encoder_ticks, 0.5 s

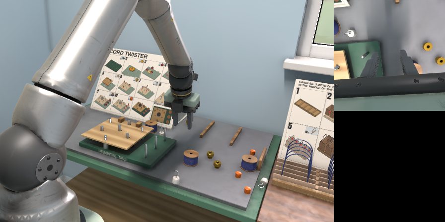R joints 8 35 5 100 -4 31 -1, 622 -38 115, 25 0 -97, 0 -100 0, 42. Torso joints 480. Base. Camera -250 -387 539, 84 40 -38, 44 -89 5
2137,2445,2104,3191,2007,2396,2033,42,480,0,0,2048

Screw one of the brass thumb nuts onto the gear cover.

2238,2568,2098,3007,2003,2615,1919,42,480,0,0,2048
